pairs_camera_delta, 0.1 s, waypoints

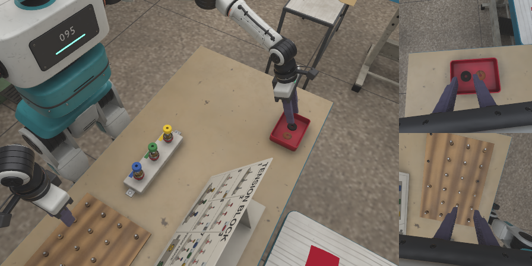R -343 205 786, -3 57 82, -88 -40 24, 42. L 320 -62 1094, 31 66 68, -44 73 -52, 39. Base. Camera 915, 3 -56 -83

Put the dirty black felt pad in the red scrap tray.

R: position x=+1 y=+0 z=+0 | L: position x=-20 y=-28 z=-23 rotation rx=+0.0 ry=-0.1 rz=+0.1 grip=+6 | base forward=-1 left=+0 turn_left=+0.0
